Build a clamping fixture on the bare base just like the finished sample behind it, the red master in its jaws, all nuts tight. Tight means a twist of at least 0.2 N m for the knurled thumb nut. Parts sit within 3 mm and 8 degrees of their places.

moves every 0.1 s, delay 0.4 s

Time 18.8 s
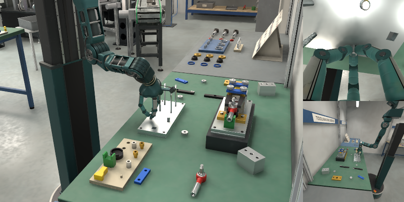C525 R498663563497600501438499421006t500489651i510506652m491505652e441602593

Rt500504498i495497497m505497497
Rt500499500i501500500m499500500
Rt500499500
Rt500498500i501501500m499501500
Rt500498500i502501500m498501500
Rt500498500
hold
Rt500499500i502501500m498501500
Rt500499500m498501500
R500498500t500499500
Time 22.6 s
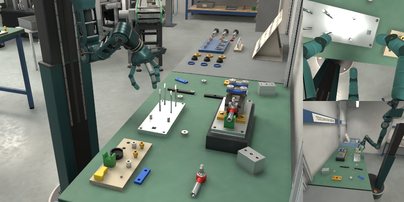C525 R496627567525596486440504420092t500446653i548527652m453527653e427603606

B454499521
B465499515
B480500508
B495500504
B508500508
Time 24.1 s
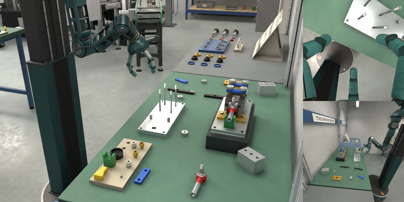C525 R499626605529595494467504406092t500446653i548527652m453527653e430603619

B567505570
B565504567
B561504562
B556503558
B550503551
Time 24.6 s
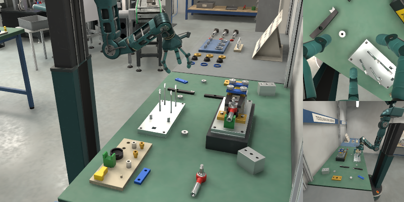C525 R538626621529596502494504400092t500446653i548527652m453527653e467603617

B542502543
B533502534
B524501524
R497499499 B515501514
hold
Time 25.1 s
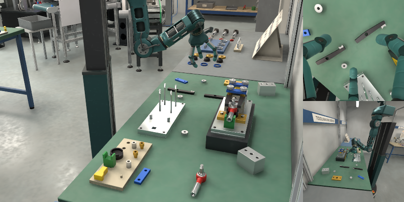C525 R567627643528596508516504401092t500446653i548527652m453527653e497603622

hold
hold
hold
R501500500
hold
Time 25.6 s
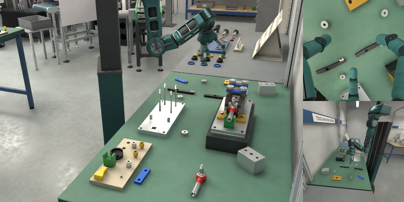C525 R574627650528596510522504403092t500446653i548527652m453527653e504603624

hold
hold
hold
R503495502501497494500
R507493504502493486500
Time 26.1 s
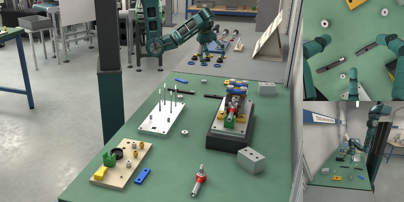C525 R574626650528596510522504403092t500446653i548527652m453527653e503603624

R509498505500486479500
R509503505496479474500
R508506505493476471500
R507507505490476471500
R508508505484475477500
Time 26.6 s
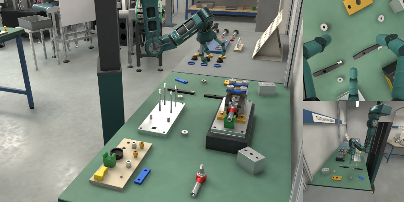C525 R576625651540591514530502405093t500446653i548527652m453527653e499603623

R509508506478473483500
R511507506475473487500
R510508505474473490500
R509507505473474491500
R508507505472474492500
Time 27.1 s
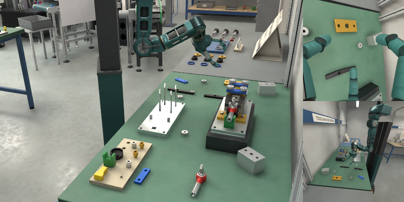C525 R582628654570567525564458436093t500446653i548527652m453527653e491603623

R507506505472474493500
R508506504473474493500
R508506504473473493500
R508507504473473493500
R508506504473473493500
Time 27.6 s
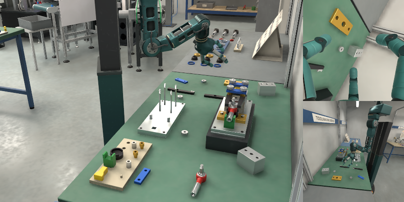C525 R586632657569567526571429494093t500446653i548527652m453527653e500603624

R507506504473473493500
R507506504473473494500
R507506504474472495500
R508506504474471497500
R508506504474471498500
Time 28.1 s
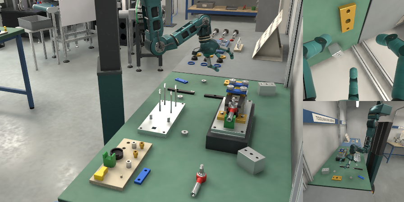C525 R590635659565571526546436562093t500446653i548527652m453527653e505603627

R508506504475471499500
R508506505476470501500
R508506504477469503500
R508506504478468504500
R508506504479468505500
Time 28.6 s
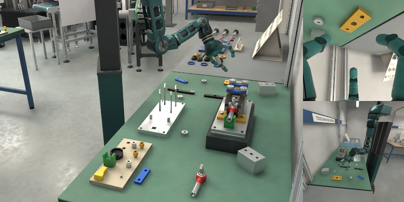C525 R594639661557579523496475597093t500446653i548527652m453527653e507603629

R508506504480468507500
R509507505482467508500
R509507505484466508500
R509508505485465508500
R510508505487464508500
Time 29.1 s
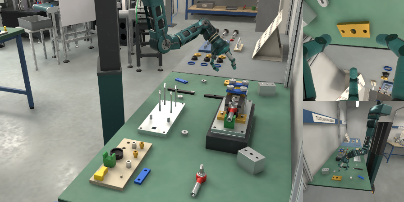C525 R598643664539591516441511580093t500446653i548527652m453527653e512602632

R511509505489464508500
R512511506491465509500
R518519509493471510500
R522528511494478510500
R517532509497488506500
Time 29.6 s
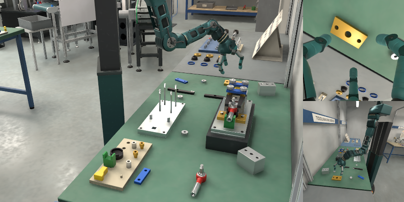C525 R603647666517598507404515522093t500446653i548527652m453527653e520600635

R510529505
R503518501500500500500
hold
hold
hold
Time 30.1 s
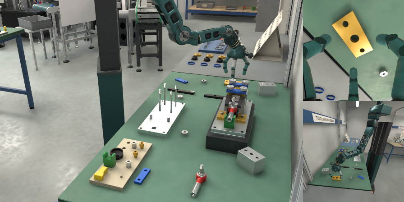C525 R611660671500600500402500481093t500446653i548527652m453527653e535593640

R501507501500499500500
R502514501
R501515500
R500513500
R500507500
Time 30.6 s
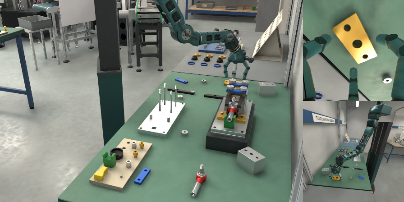C525 R612663671500600500402500481093t500446653i548527652m453527653e536593641

hold
hold
Rt500504499i496497500m504498500
hold
Rt500505500
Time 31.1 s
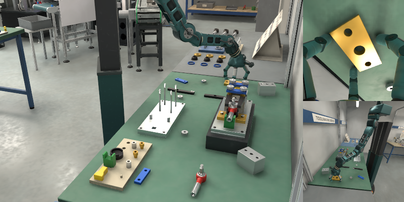C525 R612669671500600500402500481093t500446653i548527652m453527652e538591642

Rt500505500i496497500m504497500
Rt500505500i496497500m504497500
Rt500505500i496497500m504497500
Rt500505500i496498500m504498500
Rt500505500i496498500m504498500
Rt500505500i496498500m504498500
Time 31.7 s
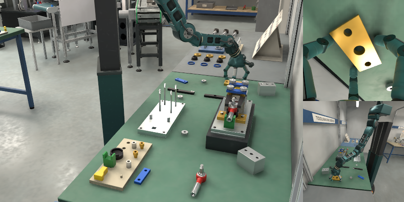C525 R612669671500600500402500481083t500452652i543525652m456525652e538592642

Rt500499500i500500501m504498500
Rm504498500
Rm504498500
Rm504498500
Rm504498500
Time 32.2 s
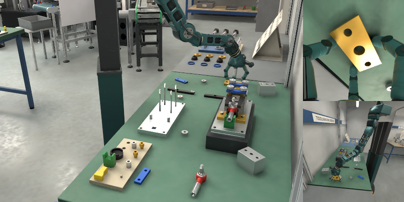C525 R612669671500600500402500481073t500458653i541524652m461523652e538592642

Rm504498500
Rm504497500
Ri500500499
Rm505497500
hold
Rm505497500
hold
Rt500507499i492495499m509495498
Rt500521495i474485494m525486490
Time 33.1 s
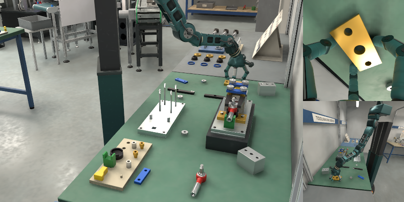C525 R612669672500600500402500481071t500456652i542524652m466520653e538592642

Rt500532488i460477483m538478478
Rt500531487i456475479m539477475
Rt500524489m533481478
Rt500516492m529483481
Rt500512494m526485483
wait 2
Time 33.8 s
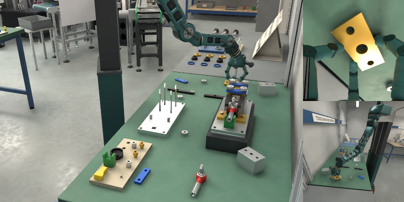C525 R612669672500600499402500481049t500477647i545526652m480512648e538591642

R500489499501500499500
R501475500
R508456503501500498500
R515444507502500497500
R527442511503500494500
R537446514503501491500
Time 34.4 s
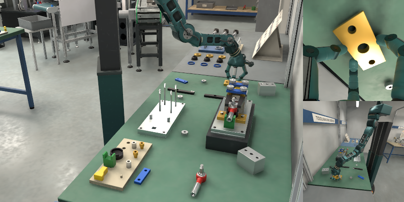C525 R612665671500600500402500481048t500478647i546527652m481511648e536593641

R542446513504502490500
R542446509504503491500
R539446497504505492500
R536448483504509493500
R530456465504513494500
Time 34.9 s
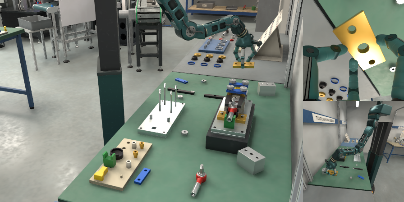C525 R630634678514599507402515483048t500478647i546527652m482511648e543588644

R525465452504516496500
R514481441503518500500
R506490436502519501500
R499497433502520502500
R495497434503521502500
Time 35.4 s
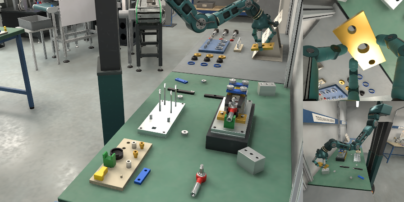C525 R646613665525596510403525503047t500478647i546527652m482511648e554580641

R491498434503521502500
R488499435503521502500
R485499435503522502500
R482498436503522502500
R478498437503522502500
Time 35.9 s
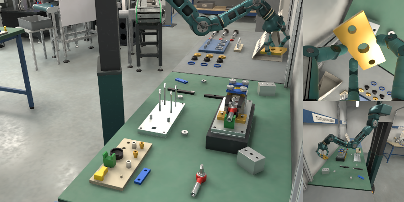C525 R647611629525597507411520541047t500479646i546527652m482511648e555582628

R475498438503523501500
R472498440503523501500
R469498442503523501500
R466498443503524500500
R466498449502522500500
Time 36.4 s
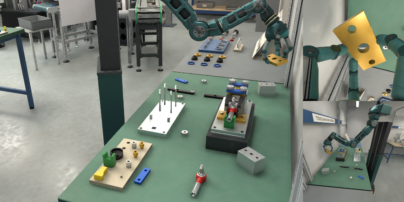C525 R637612594524597503435514575047t500479646i546527652m482511648e552584615

R478498469501514501500
R492498490
hold
hold
hold
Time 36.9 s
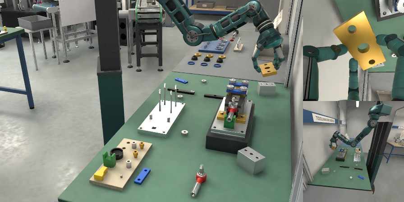C525 R622612566525597499469509595047t500479646i546527652m482510648e546586605

hold
hold
R499497500
hold
R499497501
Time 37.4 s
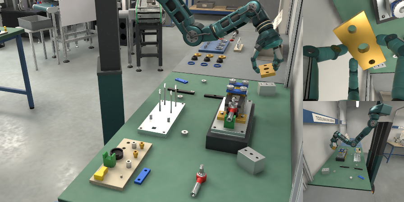C525 R622612567524597499469509595047t500479646i546527652m482510648e547586605

hold
hold
R481498478502511500500
R462498457503521499500
R452498450503525498500
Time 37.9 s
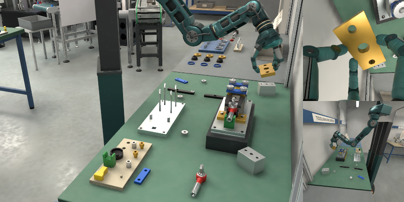C525 R622611567524597499469509595047t500479646i546527652m482510648e547586605

R449498453503526498500
R448498457503527499500
R446499461502527499500
R445499465502527498500
R443498467502527498500
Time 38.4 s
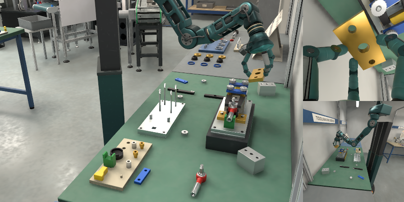C525 R601611544526596494508504600047t500479646i546527652m482510648e540588598

R440498470501527498500
R438498474501528498500
R437498479501529498500
R436499483501529498500
R436500488500529498500
